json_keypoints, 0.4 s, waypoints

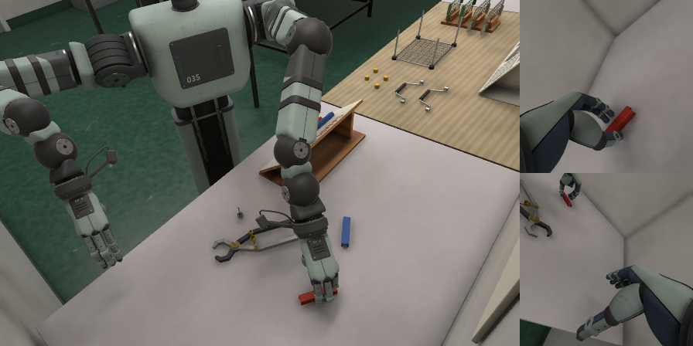R 437 -327 111, 0 -1 -100, 99 11 0, 81, tips 13 -10 103, 18 89 104, 3 89 105, -11 90 102. L 670 15 23, 12 -1 -99, -98 13 -12, 24, tips 13 -20 105, 20 -58 105, 5 -57 105, -8 -34 56. Base. Camera 966 -157 675, -69 21 -69, 39 92 -11
{"right": {"points": [437.6, -325.9, 231.3, 387.5, -332.6, 111.4, 487.5, -321.8, 111.2], "thumb": [12.6, -10.3, 103.3], "index": [17.7, 89.0, 104.3], "middle": [3.3, 89.5, 105.3], "ring": [-10.5, 89.9, 102.2]}, "left": {"points": [655.5, 16.3, 142.0, 648.1, 18.1, 20.2, 691.7, 12.2, 25.6], "thumb": [12.5, -20.5, 104.7], "index": [19.9, -57.7, 105.3], "middle": [4.8, -57.3, 105.2], "ring": [-8.4, -33.8, 55.7]}, "base": [0.0, 0.0, 0.000]}

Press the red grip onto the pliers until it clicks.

{"right": {"points": [437.8, -326.3, 230.9, 387.6, -333.0, 111.0, 487.6, -322.2, 110.8]}, "left": {"points": [649.7, 17.5, 145.8, 642.9, 19.1, 24.0, 686.3, 13.1, 29.5], "thumb": [12.8, -20.3, 104.8], "ring": [-8.4, -33.8, 55.8]}, "base": [-0.2, -0.3, 0.000]}
